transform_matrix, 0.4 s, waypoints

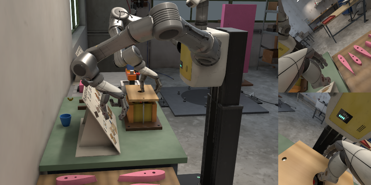R 314 -16 966, 4 -6 -100, -100 0 -4, 52, tips 13 17 134, 25 84 135, 6 85 135, -11 85 131. L 526 410 1003, 0 0 -100, 100 3 0, 36, tips 14 -25 134, 25 -77 136, 7 -77 135, -11 -44 71. Base. Camera 564 1466 1448, -12 -94 -31, -99 12 1
right matrix: -0.002 -0.999 0.038 0.314 -0.998 0.000 -0.057 -0.016 0.057 -0.038 -0.998 0.966; gripper: 0.052; thumb: 0.013 0.017 0.134; index: 0.025 0.084 0.135; middle: 0.006 0.085 0.135; ring: -0.011 0.085 0.131
left matrix: -0.029 1.000 0.002 0.526 1.000 0.029 0.004 0.410 0.004 0.002 -1.000 1.003; gripper: 0.036; thumb: 0.014 -0.025 0.134; index: 0.025 -0.077 0.136; middle: 0.007 -0.077 0.135; ring: -0.011 -0.044 0.071
base: 0.000 0.000 0.000

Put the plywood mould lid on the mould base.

right matrix: -0.002 -0.999 0.043 0.314 -0.998 -0.001 -0.056 -0.017 0.056 -0.043 -0.998 0.961; gripper: 0.037; thumb: 0.014 0.055 0.123; index: 0.023 0.063 0.131; middle: 0.005 0.073 0.133; ring: -0.010 0.079 0.130
left gripper: 0.037; thumb: 0.014 -0.024 0.134; index: 0.025 -0.076 0.136
